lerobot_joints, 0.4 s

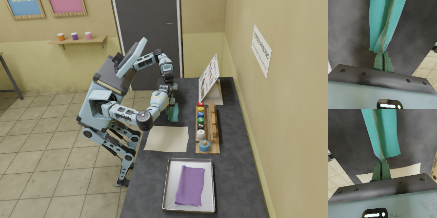R joints 119 30 -79 107 88 -100 -13, 487 -106 70, 3 0 -100, 100 -1 3, 3. L joints 139 29 -103 106 -80 81 -15, 491 101 70, 4 0 -100, -100 0 -4, 3. Torso joints 307. Base. Camera 707 -1500 1112, -14 80 -58, 99 12 -9
{"right_j1.pos": 119.4, "right_j2.pos": 30.1, "right_j3.pos": -78.6, "right_j4.pos": 107.5, "right_j5.pos": 87.5, "right_j6.pos": -99.8, "right_j7.pos": -12.9, "right_grip.pos": 2, "left_j1.pos": 139.1, "left_j2.pos": 29.0, "left_j3.pos": -102.6, "left_j4.pos": 106.5, "left_j5.pos": -80.3, "left_j6.pos": 81.0, "left_j7.pos": -14.7, "left_grip.pos": 3, "t1.pos": 307.4, "forward.pos": 0.0, "left.pos": 0.0, "turn_left.pos": 0.0}

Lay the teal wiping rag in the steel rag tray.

{"right_j1.pos": 123.1, "right_j2.pos": 27.3, "right_j3.pos": -77.0, "right_j4.pos": 99.0, "right_j5.pos": 88.3, "right_j6.pos": -102.2, "right_j7.pos": -18.4, "right_grip.pos": 0, "left_j1.pos": 141.9, "left_j2.pos": 27.4, "left_j3.pos": -101.3, "left_j4.pos": 99.0, "left_j5.pos": -77.5, "left_j6.pos": 83.7, "left_j7.pos": -20.4, "left_grip.pos": 1, "t1.pos": 307.6, "forward.pos": 0.0, "left.pos": -0.2, "turn_left.pos": 0.0}
